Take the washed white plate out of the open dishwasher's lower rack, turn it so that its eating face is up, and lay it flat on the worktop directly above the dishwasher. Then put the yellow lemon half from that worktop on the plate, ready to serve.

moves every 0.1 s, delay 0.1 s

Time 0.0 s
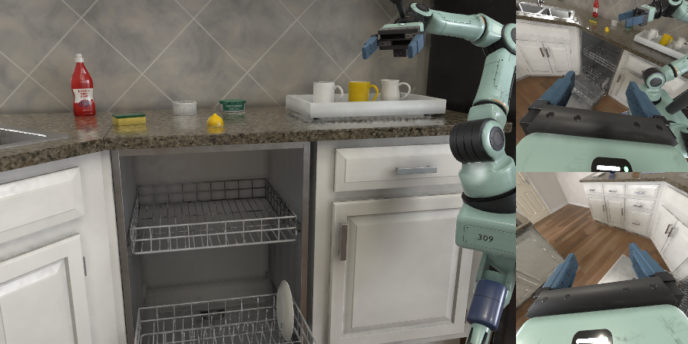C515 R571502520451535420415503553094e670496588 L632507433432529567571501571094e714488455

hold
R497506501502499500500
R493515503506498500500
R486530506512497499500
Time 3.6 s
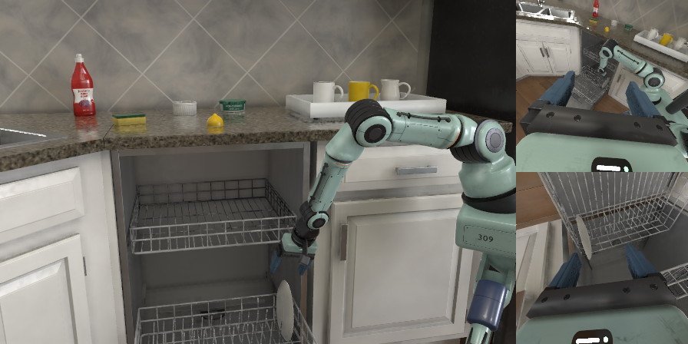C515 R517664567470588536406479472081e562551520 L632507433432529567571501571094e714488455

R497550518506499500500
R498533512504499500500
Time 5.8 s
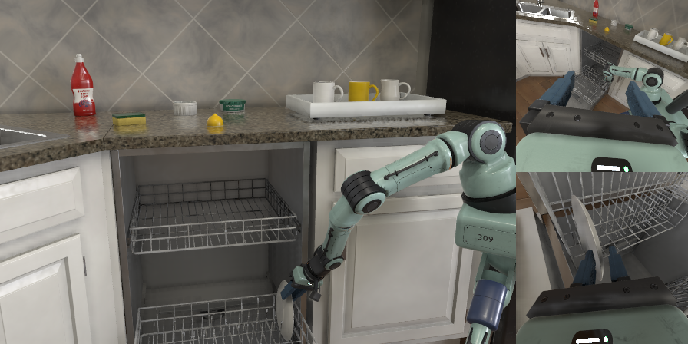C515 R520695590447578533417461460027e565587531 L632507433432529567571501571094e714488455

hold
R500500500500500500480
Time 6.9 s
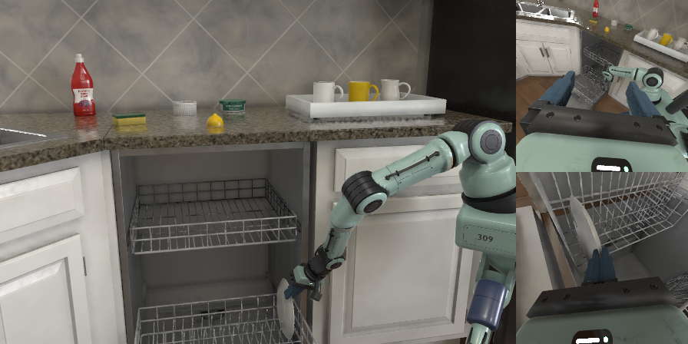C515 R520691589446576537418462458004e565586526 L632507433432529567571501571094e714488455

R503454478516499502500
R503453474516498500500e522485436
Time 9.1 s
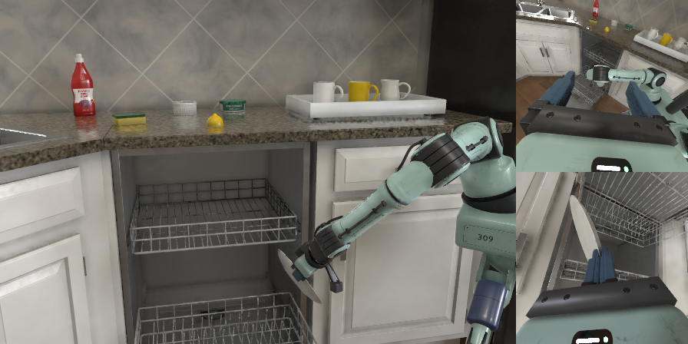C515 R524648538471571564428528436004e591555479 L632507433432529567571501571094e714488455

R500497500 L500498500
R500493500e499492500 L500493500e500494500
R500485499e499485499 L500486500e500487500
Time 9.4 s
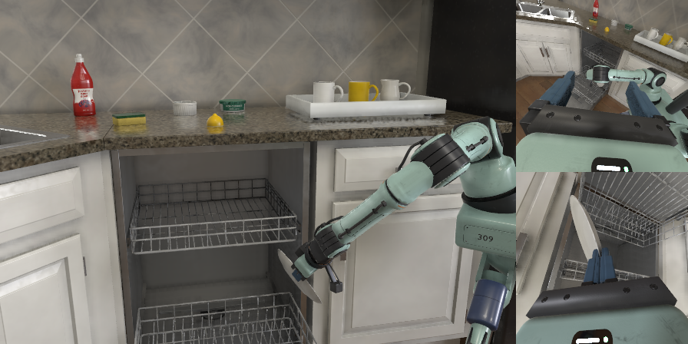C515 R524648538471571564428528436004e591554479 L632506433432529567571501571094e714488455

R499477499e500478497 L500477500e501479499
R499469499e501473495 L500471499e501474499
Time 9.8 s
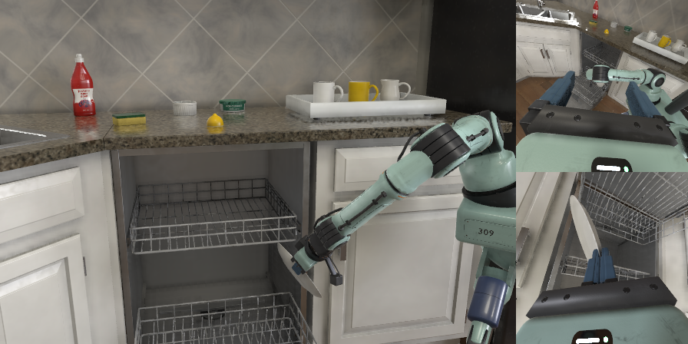C515 R524641537471571564428528436004e591545478 L632499433432529567571502571094e714480455

R499470498e500472493 L500470499e500471499
R499471499e499473493 L500472499e501470499
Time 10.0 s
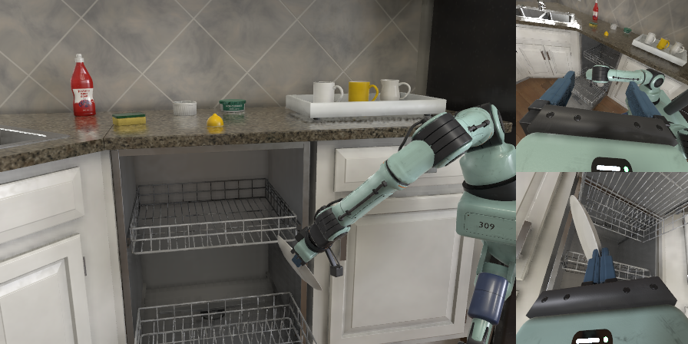C515 R524635537471571564428528436004e590540477 L632493433432529567571501571094e714475455

R499470499e498472492 L500471499e500469499
R500470499e497472491 L499471499e501468499
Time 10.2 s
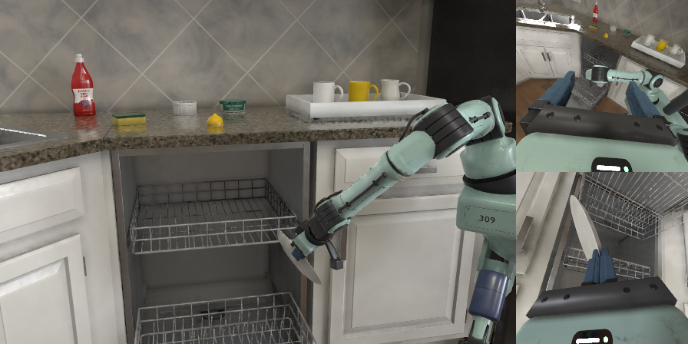C515 R524631537470571564428527436004e590536476 L632489433432529567571501571094e714470455

R499472498e496472490 L499472499499500500500e501467499
R499473498500500501500e495473489 L500474499e501466499
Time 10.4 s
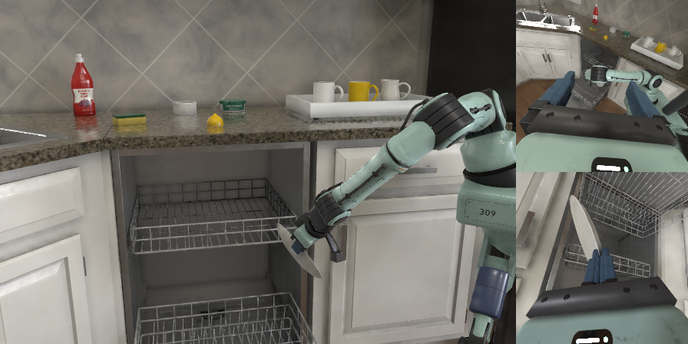C515 R524626537471571564428527436004e589531475 L631483433432529567571502571094e714465455

R499473499e493473487 L500474499e501465499
R500472500e492473485 L500474500e501464499
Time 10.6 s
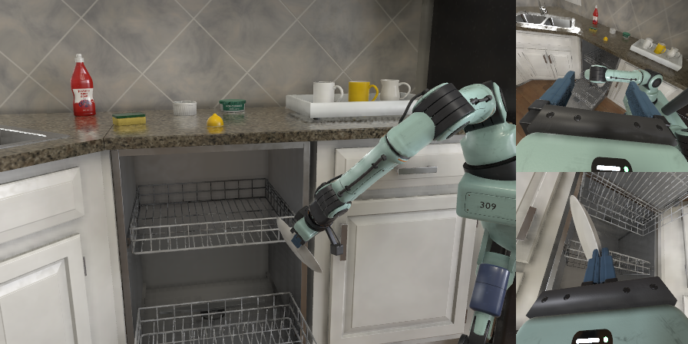C515 R524621536470571563428527436004e588526473 L631479433432530567571502571094e715459454

R501475501e489476484 L500477500e502464498
R503482503502501499500e487482483 L501484500501500500500e502467498
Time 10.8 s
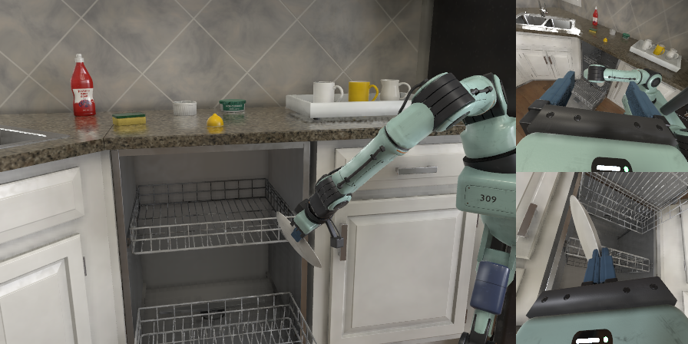C515 R523617536470571563428526436004e586521471 L631475433432530567571502571094e715453454

R504491505e490492488 L501493501e502478499
R504497505e495500493
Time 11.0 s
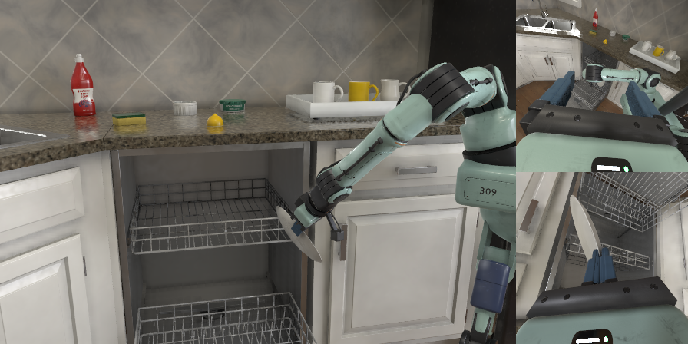C515 R524614537470571563428527436004e584519468 L631472433432529567571502571094e715448454

Re501503498
L503499503
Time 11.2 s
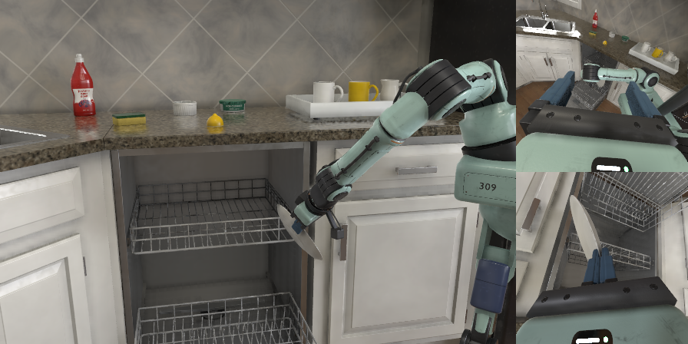C515 R524614537471571564428528437004e583519468 L631472432432529567571501571094e715447454

hold
hold
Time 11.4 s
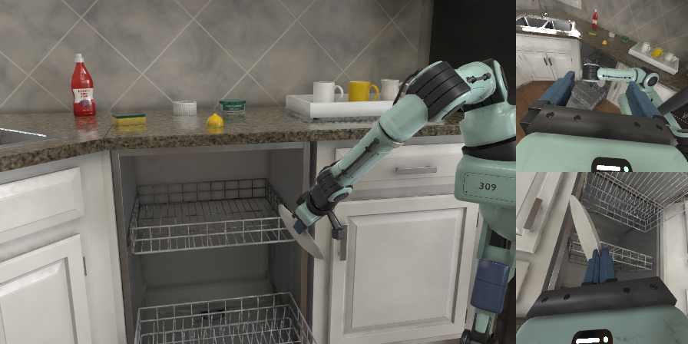C515 R525614539471571564428528437004e583519468 L632472434432529567571501571094e715448454

hold
R499487496503498498500
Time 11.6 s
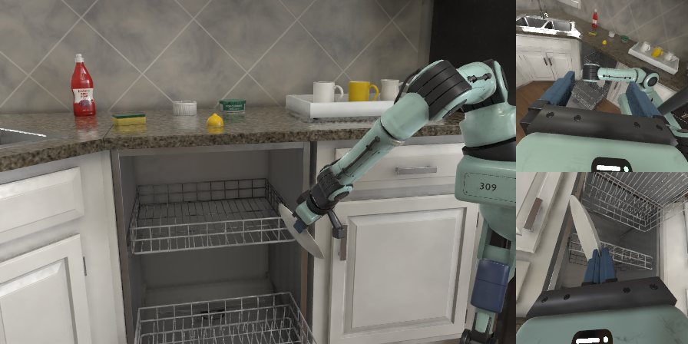C515 R525614538471571564428527437004e583519468 L632472433432529567571501571094e715448454

R500475495505495495500
R500455491508492492500
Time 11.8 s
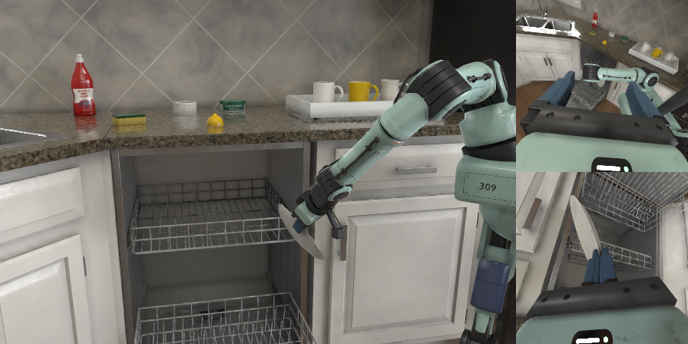C515 R525613538471571565428529436004e584517468 L632472433432529567571501571094e715448454

R500442487510490489500
R500433486512489488500
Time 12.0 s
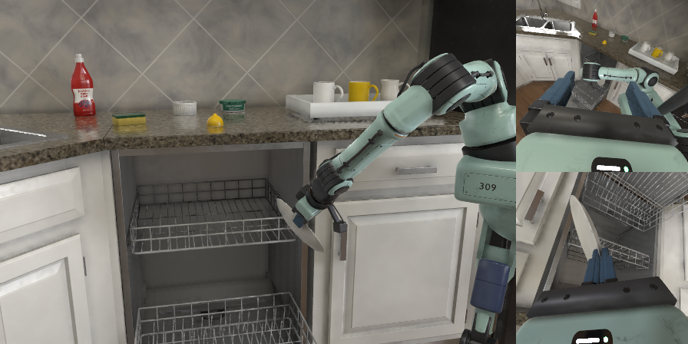C515 R525605536471569566433535434004e587511466 L632472433432529567571502571094e715448454

R500430485512489487500
R501430486513489486500
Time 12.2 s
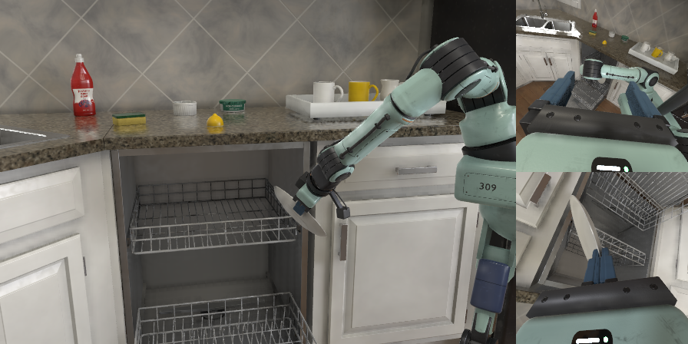C515 R525594534472567569440544433004e591504465 L632472433432529567571501571094e715448454

R500429485513489486500
R500429485513489486500
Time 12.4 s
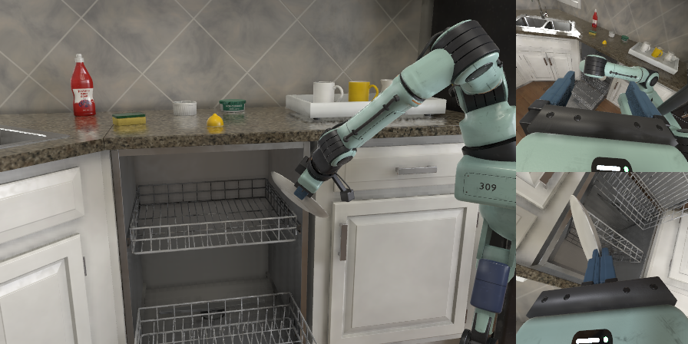C515 R525583531473565571448553432004e595497465 L632472433432529567571502571094e715448454

R499429486512489487500e526463502
R498429491513488487500e524464506
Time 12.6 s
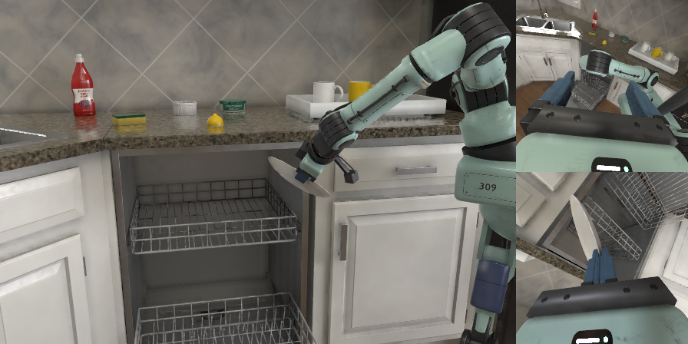C515 R525571529473562574457561433004e600490466 L632472433432529567571501571094e715448454

R497430498513488486500e520466509
R495435511514487485500e513468513
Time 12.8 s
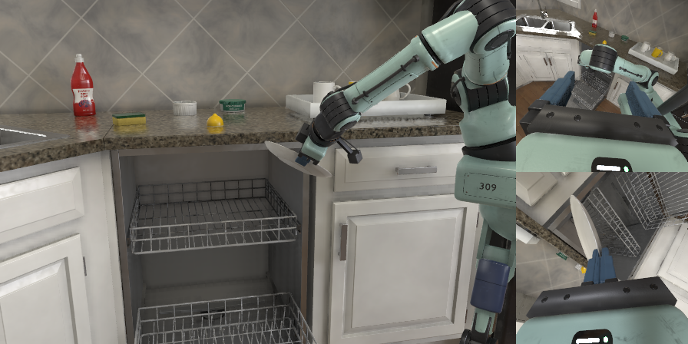C515 R525560527472559576467569435004e603484467 L632472433432529567571502571094e715448454

R492441526514488485500e505472516
R489454542513488486500e495478517
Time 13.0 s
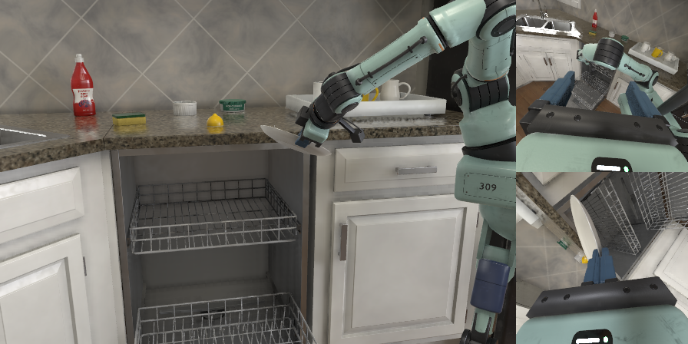C515 R524549529472555578478576438004e605478470 L632472433432529567571501571094e715448454

R486466555511490488500e485485518
R485481563509492490500e477493517
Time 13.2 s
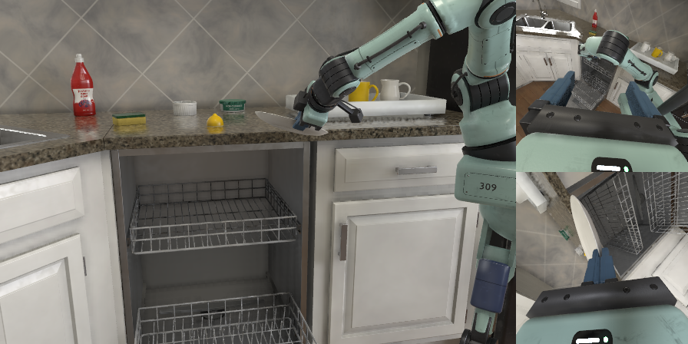C515 R522541536470552580489581443004e603475473 L632472433432529567571502571094e715448454

R485491567508494492500e470500517
R486498568507495493500e466506518
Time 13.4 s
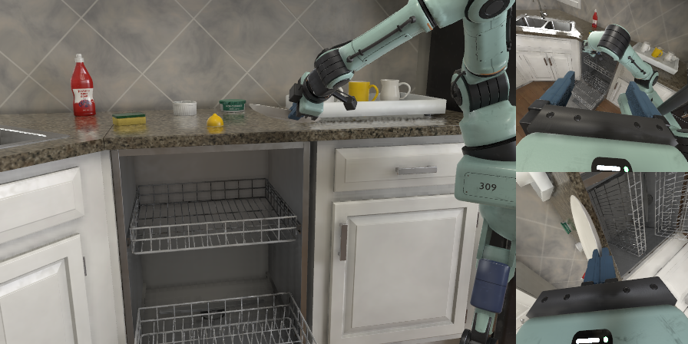C515 R519538546469550581496584446004e598474476 L632472433432529567571502571094e715448454

R486500569507495494500e463509519
R486502569506495495500e462512521
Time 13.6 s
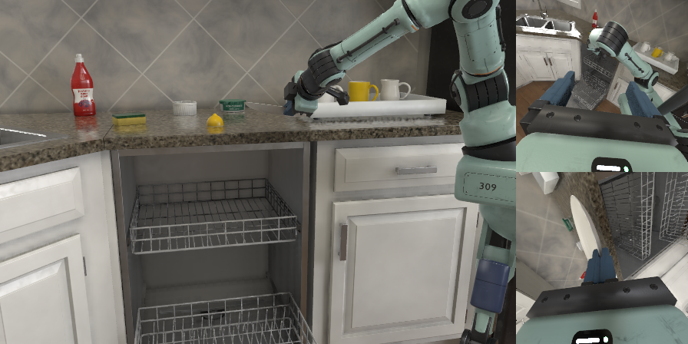C515 R516538558469548582501586449004e592475480 L632472433432529567571502571094e715448454

R486502569506495495500e460514523
R485503568506495495500e460516526
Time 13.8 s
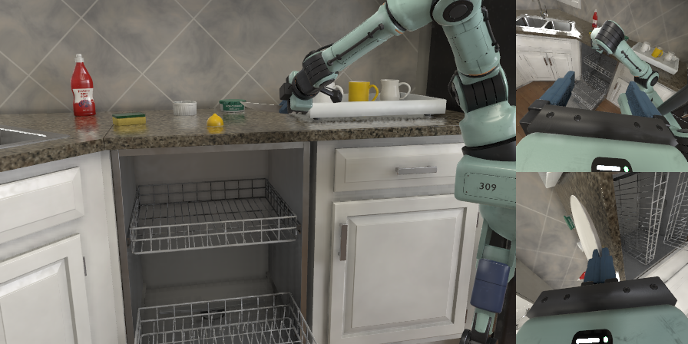C515 R514538569468547582506588452004e585476484 L632472433432529567571502571094e715448454

R485503567506495494500e460519529
R486509564506496495500e460524529
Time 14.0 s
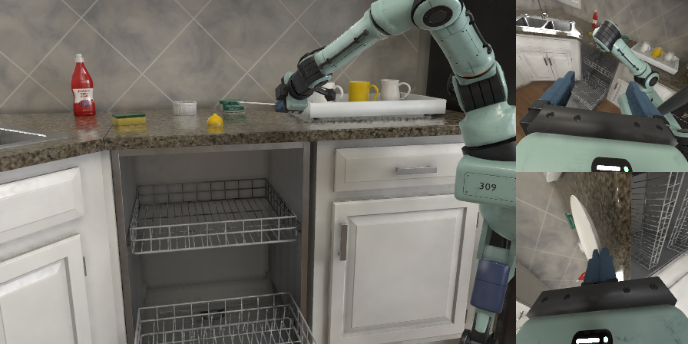C515 R511539580467546583510589455004e579479489 L632472433432529567571502571094e715448454

R488515558505496496500e462531526
R492525541504497497500e468537516
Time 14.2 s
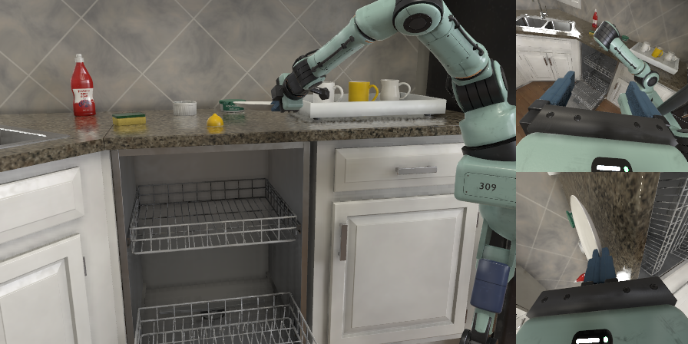C515 R509540591466544583515590458004e572482494 L632472433432529567571502571094e715448454

R495532523e476540504
R498532507e484536497
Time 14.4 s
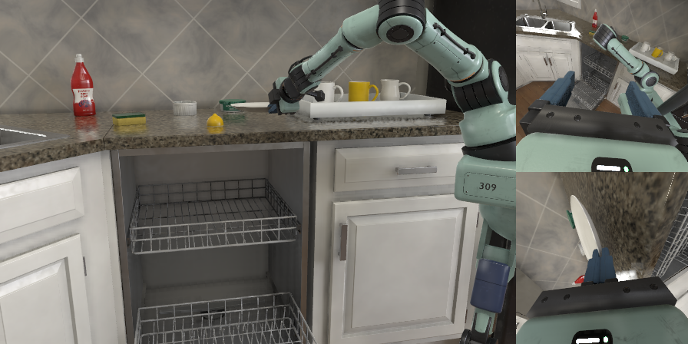C515 R507544598465544583517590460004e568488496 L632472433432529567571502571094e715448454

R500525502e490530494
R500516500e494521495
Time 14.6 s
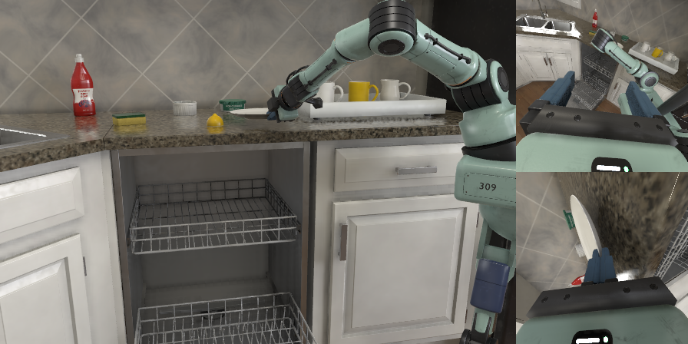C515 R507550599465543583518590460004e566493495 L632472433432529567571502571094e715448454

R500510500e497515496
Re498509497
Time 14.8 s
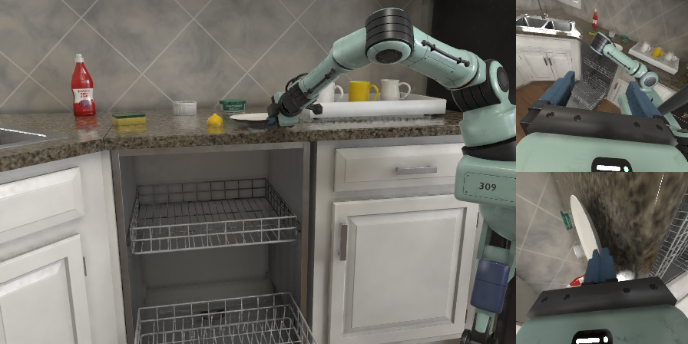C515 R507553600465543583518590460004e565495495 L632472433432529567571502571094e715448454

R500502499501500501500
R500500499
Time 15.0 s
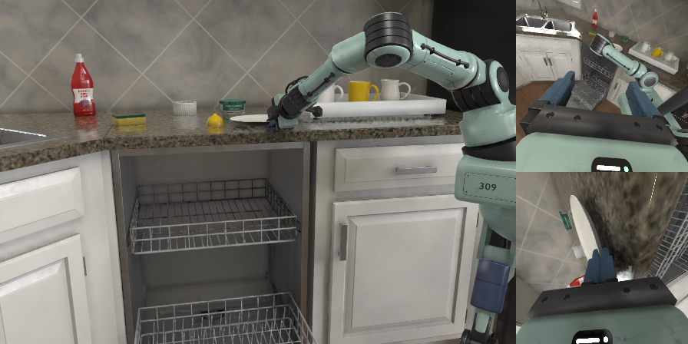C515 R507553599465543584517590461004e565497494 L632472433432529567571502571094e715448454

hold
hold
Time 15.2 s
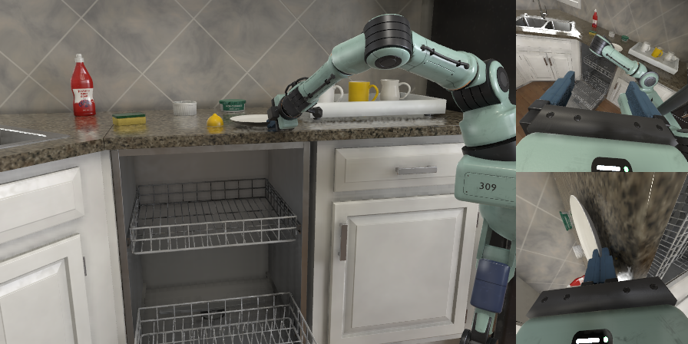C515 R507554599465543583517590461004e565497494 L632472433432529567571502571094e715448454

hold
R500498500499500500515
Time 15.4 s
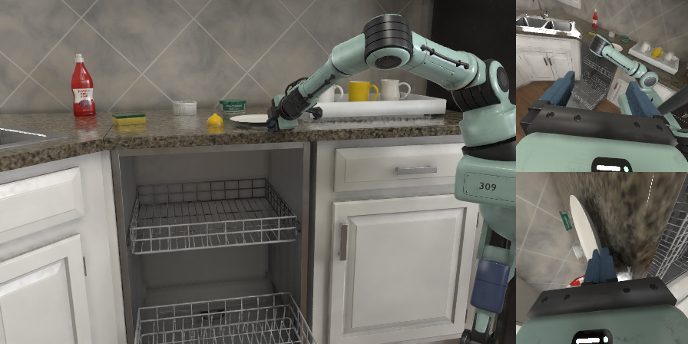C515 R507554599465543583517590461004e565497494 L632472433432529567571502571094e715448454

R500497499499500500509
R501496496
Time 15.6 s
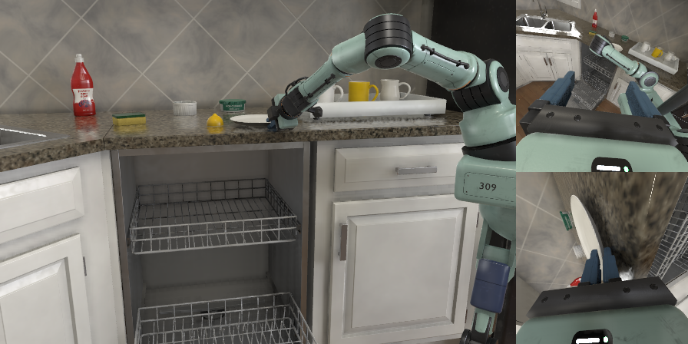C515 R507553599465543583517590460013e565495495 L632472433432529567571502571094e715448454

R503495491
R506492485
